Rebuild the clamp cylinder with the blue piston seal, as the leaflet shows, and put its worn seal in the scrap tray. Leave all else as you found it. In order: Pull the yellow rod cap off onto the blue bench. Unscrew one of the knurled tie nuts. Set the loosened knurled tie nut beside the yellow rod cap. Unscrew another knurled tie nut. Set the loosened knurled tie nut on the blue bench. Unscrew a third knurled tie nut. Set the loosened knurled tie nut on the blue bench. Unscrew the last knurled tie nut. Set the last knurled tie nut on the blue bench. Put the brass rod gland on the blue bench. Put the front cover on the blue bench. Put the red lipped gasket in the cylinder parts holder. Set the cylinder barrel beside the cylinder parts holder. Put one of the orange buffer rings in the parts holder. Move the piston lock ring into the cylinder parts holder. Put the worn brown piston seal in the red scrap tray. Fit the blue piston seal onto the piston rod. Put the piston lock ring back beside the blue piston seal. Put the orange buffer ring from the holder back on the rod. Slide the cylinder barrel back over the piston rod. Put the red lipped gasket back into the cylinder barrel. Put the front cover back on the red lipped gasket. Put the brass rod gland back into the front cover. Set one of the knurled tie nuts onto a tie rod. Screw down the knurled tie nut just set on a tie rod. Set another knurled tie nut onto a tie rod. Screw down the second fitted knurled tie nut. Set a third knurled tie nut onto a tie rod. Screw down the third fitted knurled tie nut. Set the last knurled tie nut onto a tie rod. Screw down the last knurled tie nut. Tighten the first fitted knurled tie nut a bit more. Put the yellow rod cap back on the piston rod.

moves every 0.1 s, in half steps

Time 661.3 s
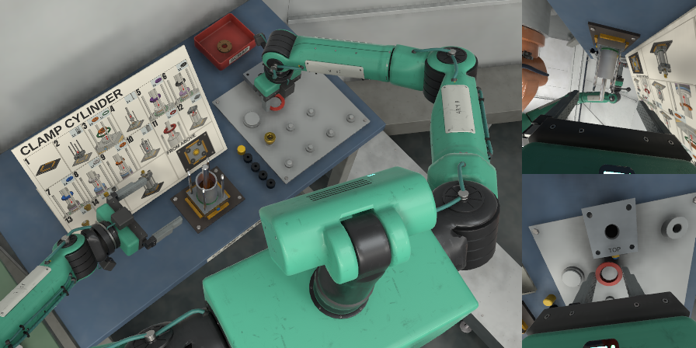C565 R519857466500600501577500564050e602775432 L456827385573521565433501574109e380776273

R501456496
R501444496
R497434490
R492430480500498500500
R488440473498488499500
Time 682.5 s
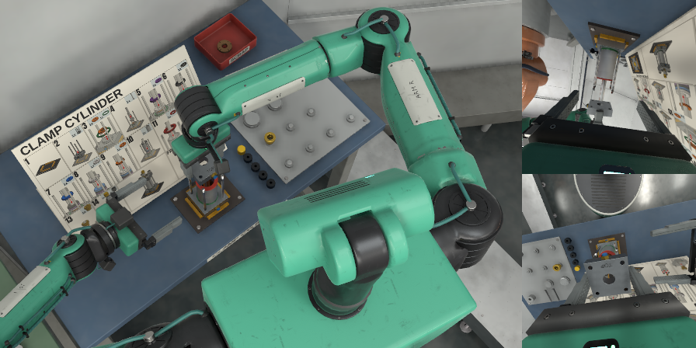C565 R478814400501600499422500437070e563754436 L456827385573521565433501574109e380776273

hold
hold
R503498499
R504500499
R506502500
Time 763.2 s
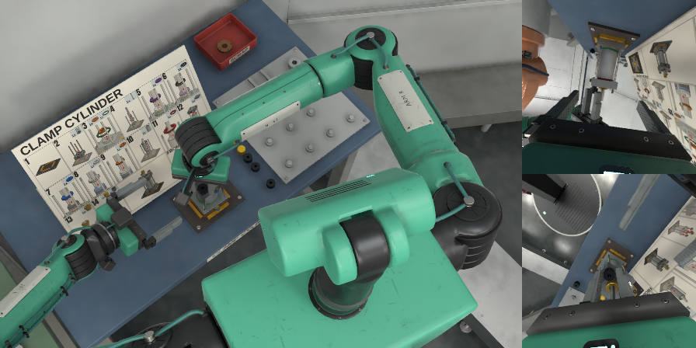C565 R477827391499600500400499504027e560763434 L456827385573520565433501574109e380776273

R503498499500384500500
R503498499500388500500
R502498501500392500500
R504498499500420500500
R504498499500462500500
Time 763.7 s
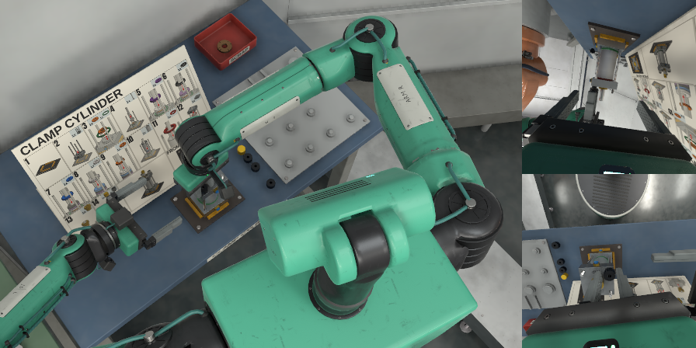C565 R478827391500600499433499426027e559758435 L456827385573520565433501574109e380776273

hold
R503498499500500500490
hold
hold
hold
hold
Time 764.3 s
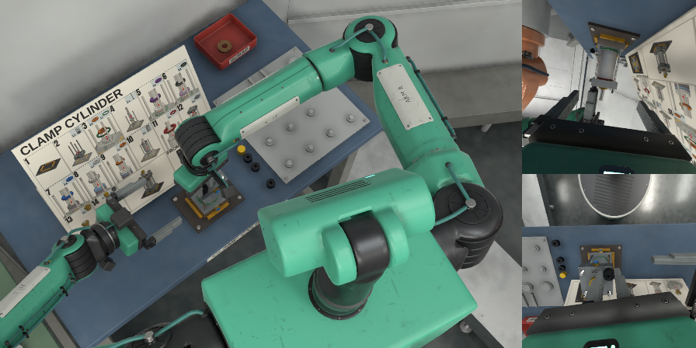C565 R477827391500600499434499425020e559757435 L456827385573520565433501574109e380776273

R504498501500520500500
R502498501500550500500
R502498501500580500500
R502498501500602500500
R502498501500612500500
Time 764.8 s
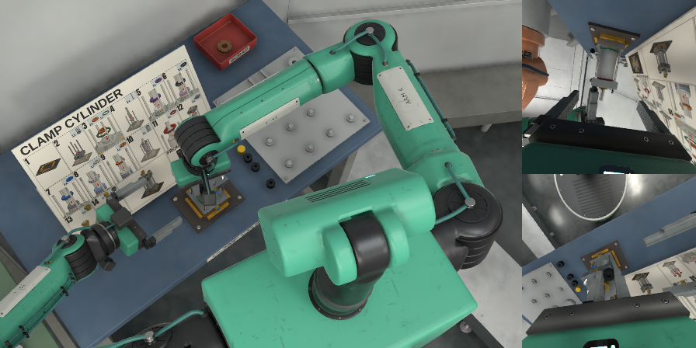C565 R477827391500600499405500469020e559760434 L456827385573520565433501574109e380776273

R504498501500614500500
R504498499502614501500
R504500499502614501500
R504500499500612500500
R504500499500610500500
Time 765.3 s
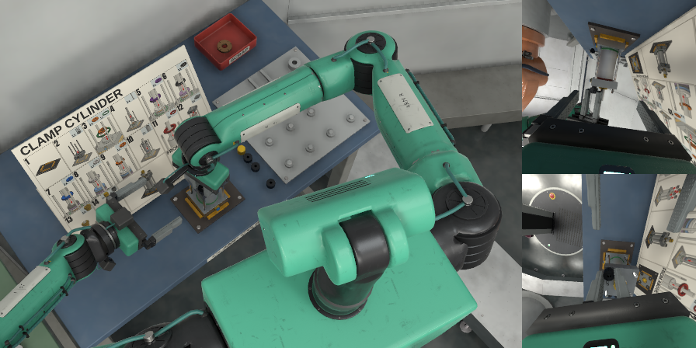C565 R477827391499600500425499566020e561767433 L456827385573520565433501574109e380776273

R504500499500580500500
R504500499500536500500
R504500499500508500500
hold
R504500499500500500515
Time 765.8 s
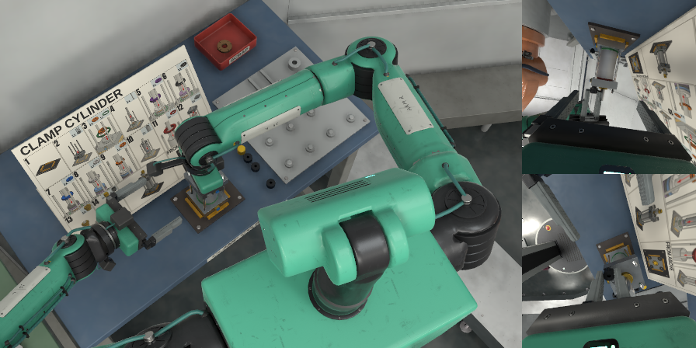C565 R477827391499600500453500588020e561770432 L456827385573520565433501574109e380776273

R504500499500500500507
hold
R503498499500480500500
R503498499500448500500
R503496499502420501500
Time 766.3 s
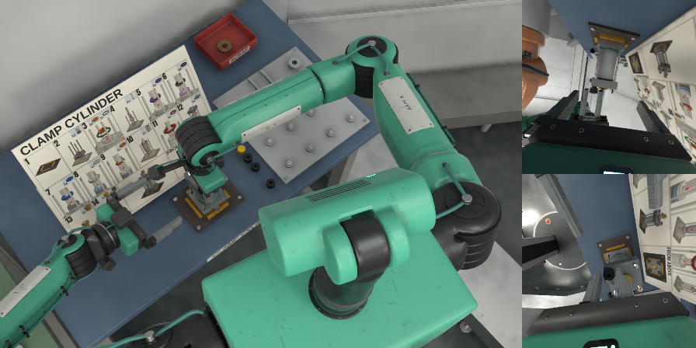C565 R477827392499600500439500579027e561769433 L456827385573520565433501574109e380776273

R503496499502400501500
R503498499500388500500
R503498499500386500500
R503498499500386500500
R503496499500386500500
